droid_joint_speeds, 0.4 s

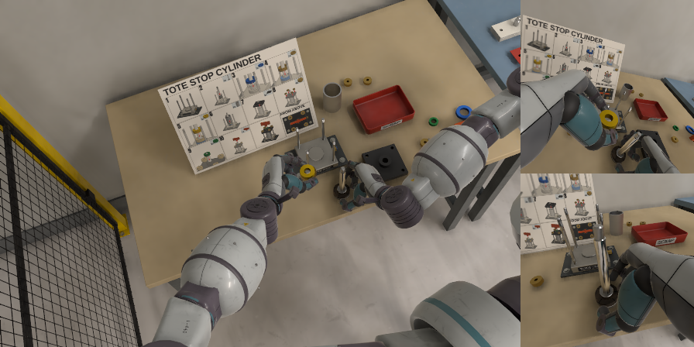R joints 89 29 -103 123 8 -92 151, 593 60 21, 35 45 -82, 79 -61 0, 37, tips 22 19 141, 23 98 143, 8 54 93. L joints -30 117 29 125 7 -5 144, 623 162 205, -6 -74 -67, -100 6 2, 22, tips 21 -28 153, 23 -85 155, 9 -56 79. Torso joints 452. Base. Camera 121 444 1350, 44 -14 -89, -52 -85 -12

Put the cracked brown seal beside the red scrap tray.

[-0.01, 0.01, 0.01, -0.01, -0.01, 0.01, -0.01, 0.73, 0.003, 0.011, -0.015, 0.003, -0.010, -0.015, 0.000, 0.000, 0.000, 0.00, 0.00, 0.00, 0.00, 0.00, 0.00, 0.00, 0.94, 0.000, 0.000, 0.000, 0.000, 0.000, 0.000, 0.000, 0.000, 0.000, 0.000, 0.000, 0.000, 0.000]
